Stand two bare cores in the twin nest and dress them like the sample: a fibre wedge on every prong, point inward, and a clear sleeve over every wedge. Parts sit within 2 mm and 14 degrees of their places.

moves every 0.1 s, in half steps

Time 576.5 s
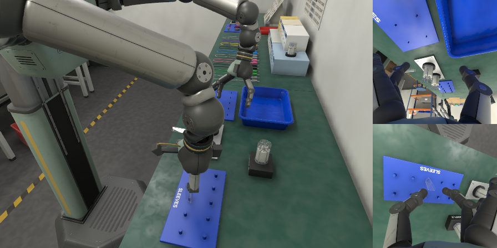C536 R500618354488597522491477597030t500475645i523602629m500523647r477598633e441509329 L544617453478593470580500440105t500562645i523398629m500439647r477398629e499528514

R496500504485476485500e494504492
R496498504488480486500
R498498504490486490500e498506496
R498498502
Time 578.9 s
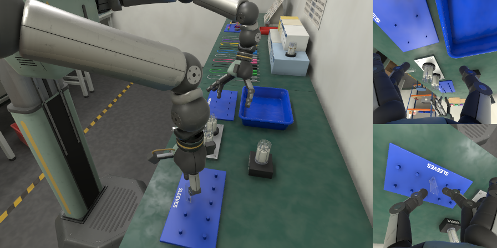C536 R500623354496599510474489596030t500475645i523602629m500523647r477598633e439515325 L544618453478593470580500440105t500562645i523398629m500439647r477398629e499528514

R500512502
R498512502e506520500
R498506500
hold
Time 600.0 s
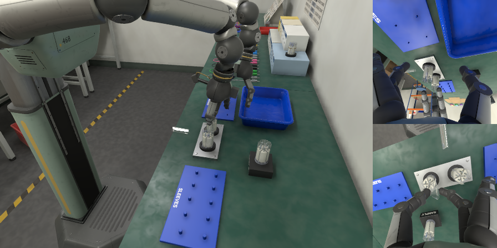C536 R520613413483598505543503590015t500482645i523596635m500515646r477594636e468516377 L544618453478593470580500440105t500562645i523398629m500439647r477398629e499528514

hold
hold
hold
hold
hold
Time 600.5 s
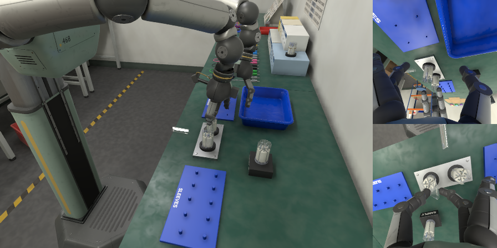C536 R520613413483598505543503590015t500482645i523596635m500515646r477594636e468516377 L544618453478593470580500440105t500562645i523398629m500439647r477398629e499528514

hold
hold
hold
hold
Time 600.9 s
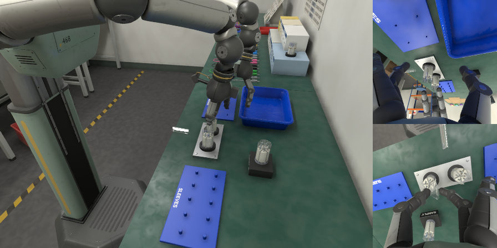C536 R520613413483598505543503590015t500482645i523596635m500515646r477594636e468516377 L544618453478593470580500440105t500562645i523398629m500439647r477398629e499528514

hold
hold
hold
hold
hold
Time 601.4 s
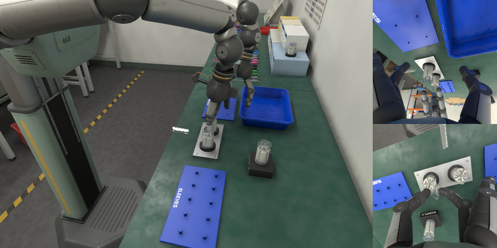C536 R520613413483598505543503590015t500482645i523596635m500515646r477594636e468516377 L544618453478593470580500440105t500562645i523398629m500439647r477398629e499528514

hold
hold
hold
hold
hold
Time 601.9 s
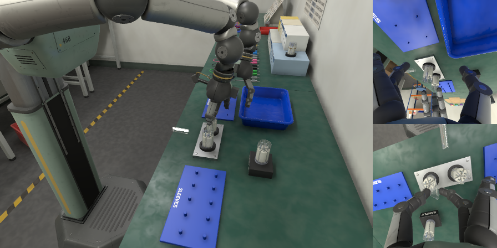C536 R520613413483598505543503590015t500482645i523596635m500515646r477594636e468516377 L544618453478593470580500440105t500562645i523398629m500439647r477398629e499528514

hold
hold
R496498498
R496496498
R496494498
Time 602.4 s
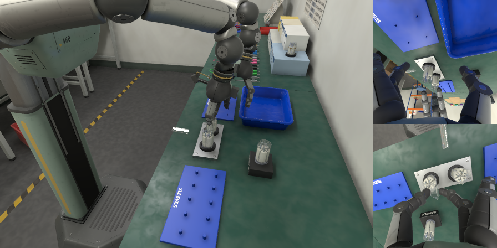C536 R520613413483598505543503590015t500482645i523596635m500515646r477594636e468516377 L544618453478593470580500440105t500562645i523398629m500439647r477398629e499528514

R496492500
R496492500
R496494498
hold
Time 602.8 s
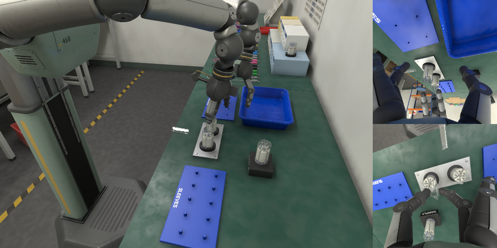C536 R520611413483598505543503590015t500482645i523596635m500515646r477594636e468515377 L544617453478593470580500440105t500562645i523398629m500439647r477398629e499528514

hold
hold
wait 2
R496498500498500496500
R494498500498498494500
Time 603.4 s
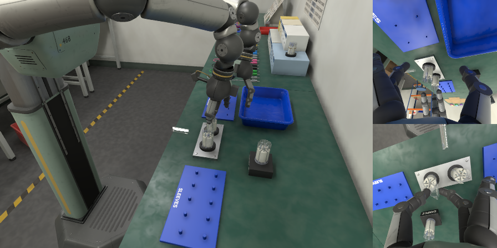C536 R520611413484599504543503590015t500482645i523596635m500515646r477594636e468515376 L544618453478593470580500440105t500562645i523398629m500439647r477398629e499528514

R492496500498496494500
R492496502496496494500
R492498502496496494500
R492500502496496494500
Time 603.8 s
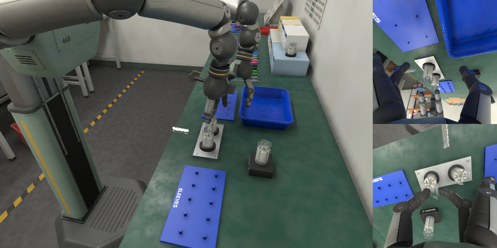C536 R519611413488599501540504591015t500482645i523596635m500515646r477594636e467514374 L544617453478593470580500440105t500562645i523398629m500439647r477398629e499528514

R492498500498496492500
R492498502498498492500
R492498502496500494500
R492500502494500494500
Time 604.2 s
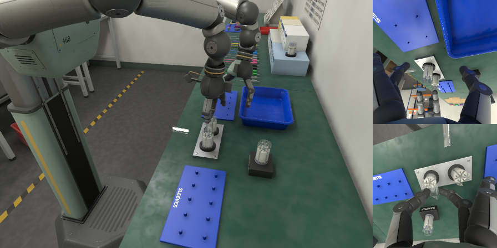C536 R518611414493600498539504592015t500482645i523596635m500515646r477594636e467512373 L544617453478593470580500440105t500562645i523398629m500439647r477398629e499528514

R492500502496498494500e498492506
R492500504496498494500
R492498502496500492500
R492498502496500492500
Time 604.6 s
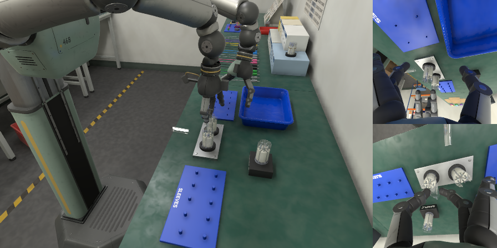C536 R517611415498600494539506592015t500482645i523596635m500515646r477594636e466511373 L544618453478593470580500440105t500562645i523398629m500439647r477398629e499528514

R494498500
hold
hold
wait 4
R496500498
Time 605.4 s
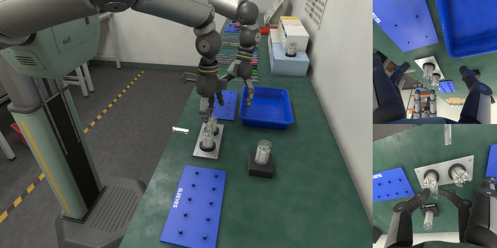C536 R517611415500600493539506592015t500482645i523596635m500515646r477594636e466510373 L544618453478593470580500440105t500562645i523398629m500439647r477398629e499528514

R496502498500502500500
hold
hold
hold
hold
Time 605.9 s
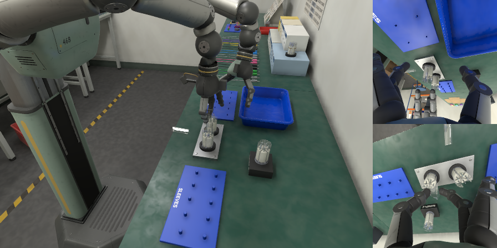C536 R517612415500600493539506592015t500482645i523596635m500515646r477594636e466511373 L544618453478593470580500440105t500562645i523398629m500439647r477398629e499528514

R498500498
R498502498
hold
hold
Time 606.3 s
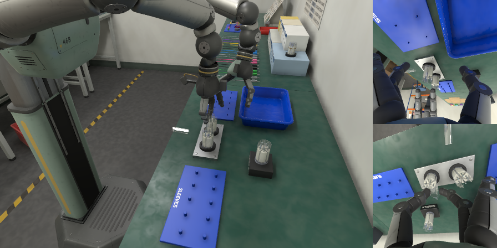C536 R517612415500600493539506592015t500482645i523596635m500515646r477594636e466511373 L544618453478593470580500440105t500562645i523398629m500439647r477398629e499528514

R496500500
hold
hold
R498498498
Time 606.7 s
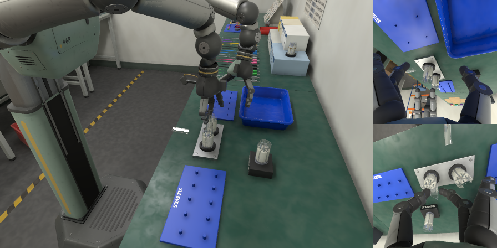C536 R516612415500600493539506592015t500482645i523596635m500515646r477594636e466511373 L544618453478593470580500440105t500562645i523398629m500439647r477398629e499528514

hold
hold
hold
hold
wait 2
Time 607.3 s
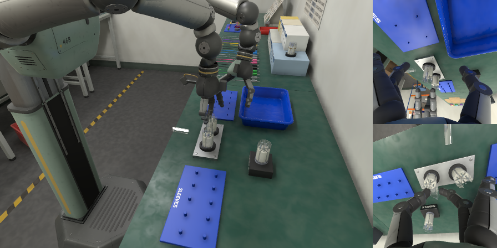C536 R517612415500600493539506592015t500482645i523596635m500515646r477594636e466511373 L544618453478593470580500440105t500562645i523398629m500439647r477398629e499528514

hold
hold
hold
hold
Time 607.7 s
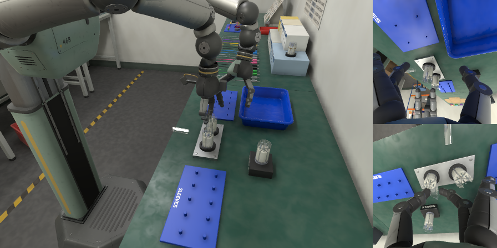C536 R517612415500600493539506592015t500482645i523596635m500515646r477594636e466511373 L544618453478593470580500440105t500562645i523398629m500439647r477398629e499528514

hold
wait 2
R496498498502500498500
R498498498
hold
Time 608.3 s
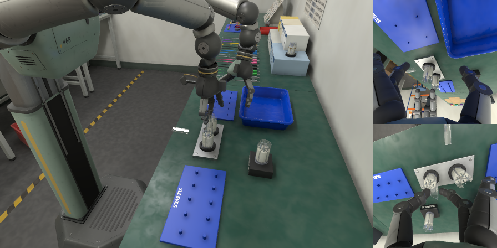C536 R517612415500600494539505592015t500482645i523596635m500515646r477594636e466511372 L544618453478593470580500440105t500562645i523398629m500439647r477398629e499528514

R500498498
hold
R498498498
hold
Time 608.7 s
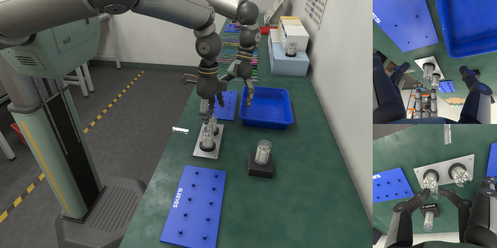C536 R517612415500600494539505592015t500482645i523596635m500515646r477594636e466511372 L544618453478593470580500440105t500562645i523398629m500439647r477398629e499528514

hold
hold
R498498498
hold
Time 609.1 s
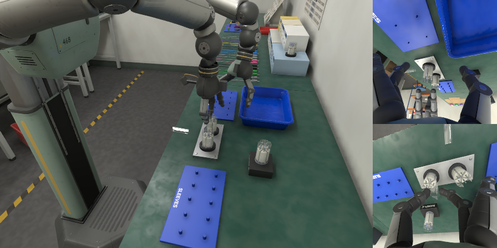C536 R517612414500600494539505592015t500482645i523596635m500515646r477594636e466511372 L544618453478593470580500440105t500562645i523398629m500439647r477398629e499528514

hold
hold
hold
hold
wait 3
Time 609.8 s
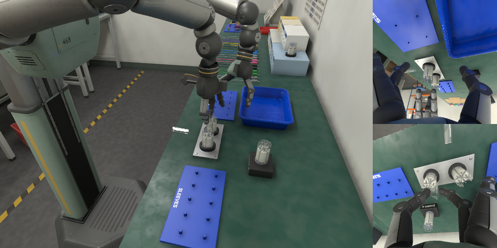C536 R517612414500600494539505592015t500482645i523596635m500515646r477594636e466511372 L544618453478593470580500440105t500562645i523398629m500439647r477398629e499528514

hold
hold
hold
hold
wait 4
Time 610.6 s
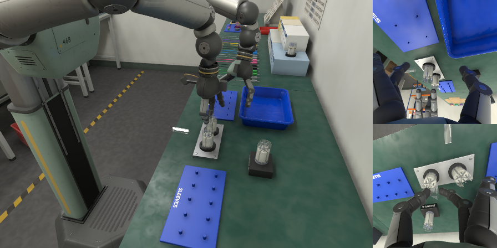C536 R517612414500600494539505592015t500482645i523596635m500515646r477594636e466511372 L544618453478593470580500440105t500562645i523398629m500439647r477398629e499528514

hold
hold
R496498500
hold
hold
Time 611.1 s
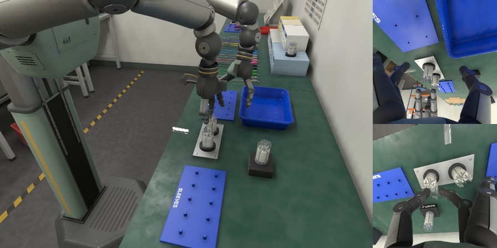C536 R517612415500600494539505592015t500482645i523596635m500515646r477594636e466511372 L544618453478593470580500440105t500562645i523398629m500439647r477398629e499528514

R498500498
hold
R498502500
hold
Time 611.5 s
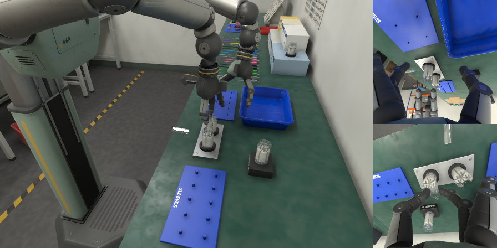C536 R517613415500600494539505592015t500482645i523596635m500515646r477594636e466511372 L544617453478593470580500440105t500562645i523398629m500439647r477398629e499528514

hold
hold
hold
hold
hold
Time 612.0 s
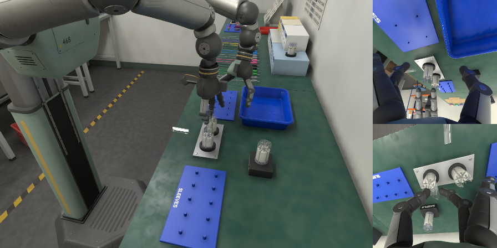C536 R517613415500600494539505592015t500482645i523596635m500515646r477594636e466511372 L544618453478593470580500440105t500562645i523398629m500439647r477398629e499528514

hold
hold
hold
R496494498
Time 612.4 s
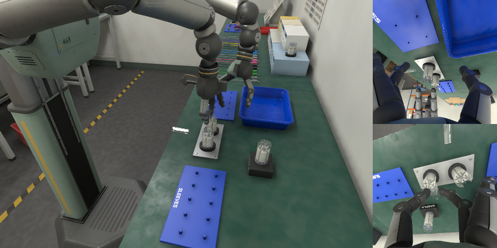C536 R517613415500600494539505592015t500482645i523596635m500515646r477594636e466511372 L544618453478593470580500440105t500562645i523398629m500439647r477398629e499528514

R496492498
R496492498
R496492498
R498490498
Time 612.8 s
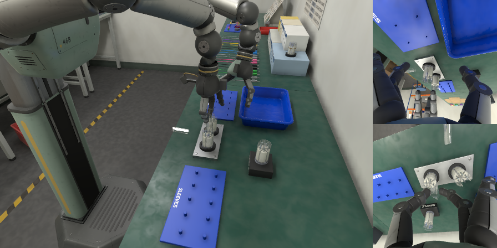C536 R517611415500600494539505592015t500482645i523596635m500515646r477594636e466510372 L544618453478593470580500440105t500562645i523398629m500439647r477398629e499528514

R498490500
R498490500
R498488500
R498486500
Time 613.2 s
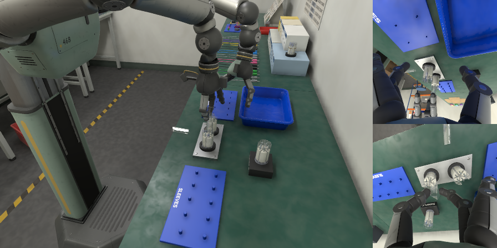C536 R517609415500600494539505592015t500482645i523596635m500515646r477594636e466509372 L544618453478593470580500440105t500562645i523398629m500439647r477398629e499528514

R498484500
R498484500
R498484500
R498486500
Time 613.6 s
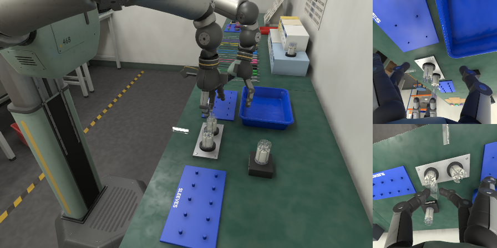C536 R517606415501600494539505592015t500482645i523596635m500515646r477594636e465508372 L544618453478593470580500440105t500562645i523398629m500439647r477398629e499528514

R498486498
hold
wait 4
R496498500
hold
